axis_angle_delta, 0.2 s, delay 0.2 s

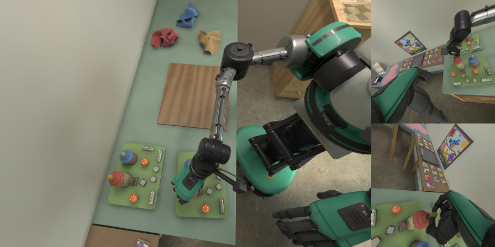R 654 17 193, -1 -1 -100, 92 39 -2, 4, tips 18 33 107, 19 59 109, 6 45 63, -11 43 55, -22 42 51. L 439 153 361, 0 0 -100, -100 0 0, 96, tips 15 12 123, 21 -106 124, 4 -106 125, -13 -107 122, -28 -104 102. Base. Camera 655 30 797, -12 -37 -92, -92 39 -3

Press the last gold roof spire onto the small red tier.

right position: 0.3 0.0 -0.4; rotation: 0.25 -0.97 0.04 0.4; gripper: 0.0; thumb: 0.0 0.7 -0.4; index: 0.1 -0.9 -0.5; middle: 0.0 0.0 0.0; ring: 0.0 -0.1 0.0; little: 0.1 -0.1 0.0
left position: 0.0 -0.1 0.0
base: 0.0 0.0 0.0
